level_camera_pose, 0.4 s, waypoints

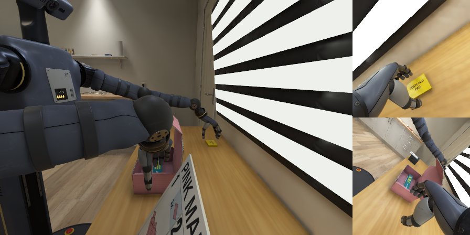R -64 235 389, -1 99 16, -7 -16 99, 69, tips 15 5 124, 21 88 125, 4 88 125, -12 89 121, -28 91 109. L 216 326 950, 0 100 1, -100 0 -6, 71, tips 15 -4 125, 21 -89 126, 4 -90 125, -13 -90 121, -28 -91 108. Base. Camera 376, 0 22 98, 100 -2 0
R484559347499599516493484599069t500500500i500500500m500500500r500500500l500500500 L554582487500600501400500494071t500500500i500500500m500500500r500500500l500500500 B500500500

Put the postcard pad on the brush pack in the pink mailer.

Rt500500501 L556590488500600501400500494070l501500500
